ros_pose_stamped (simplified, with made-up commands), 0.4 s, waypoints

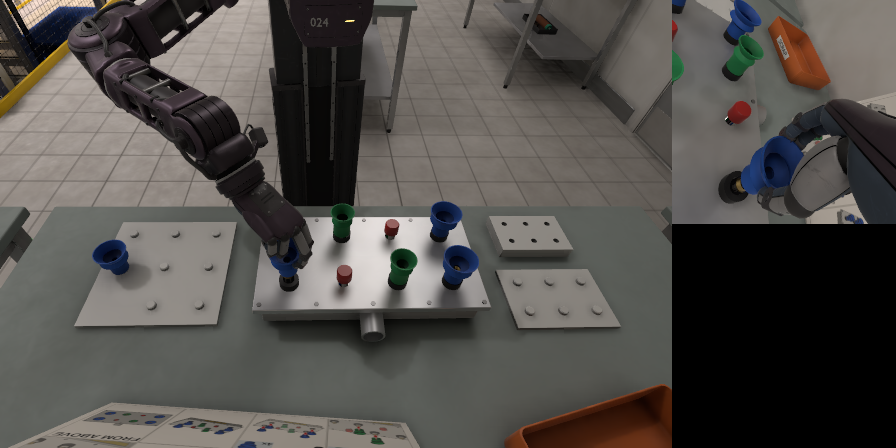R 568 -155 145, 8 0 -100, 70 72 6, 34, tips 12 16 104, 21 63 105, 5 63 106, -9 36 47, -18 35 43. Base. Camera 914 -160 583, -65 15 -74, 19 98 3
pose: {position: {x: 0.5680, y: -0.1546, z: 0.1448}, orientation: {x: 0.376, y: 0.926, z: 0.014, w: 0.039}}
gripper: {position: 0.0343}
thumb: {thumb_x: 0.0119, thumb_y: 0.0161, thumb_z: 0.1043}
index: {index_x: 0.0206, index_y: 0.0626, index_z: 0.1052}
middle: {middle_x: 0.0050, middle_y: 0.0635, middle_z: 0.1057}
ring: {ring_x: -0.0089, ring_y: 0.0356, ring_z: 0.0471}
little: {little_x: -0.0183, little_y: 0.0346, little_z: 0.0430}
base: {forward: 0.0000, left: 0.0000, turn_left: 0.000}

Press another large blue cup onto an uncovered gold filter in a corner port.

pose: {position: {x: 0.5662, y: -0.1556, z: 0.1442}, orientation: {x: 0.376, y: 0.926, z: 0.014, w: 0.039}}
gripper: {position: 0.0200}
thumb: {thumb_x: 0.0139, thumb_y: 0.0322, thumb_z: 0.1013}
index: {index_x: 0.0195, index_y: 0.0543, index_z: 0.1043}
middle: {middle_x: 0.0050, middle_y: 0.0542, middle_z: 0.1037}
ring: {ring_x: -0.0091, ring_y: 0.0358, ring_z: 0.0471}
little: {little_x: -0.0179, little_y: 0.0346, little_z: 0.0429}
base: {forward: -0.0001, left: -0.0001, turn_left: 0.000}
